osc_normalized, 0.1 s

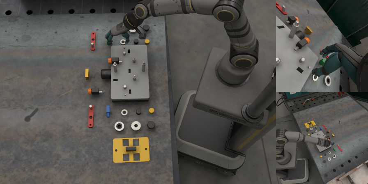R 554 76 86, 0 0 -100, 92 39 0, 53, tips 12 6 105, 20 72 105, 5 72 105. Base. Camera 216 764 1215, 14 -40 -91, -93 -36 1

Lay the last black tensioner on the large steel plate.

[-0.009, 0.100, 0.038, 0.000, 0.000, 0.000, -0.32, 0.000, 0.000, 0.000, 0.000, 0.000, 0.000, 0.000, 0.000, 0.000, 0.000, 0.000, 0.000]
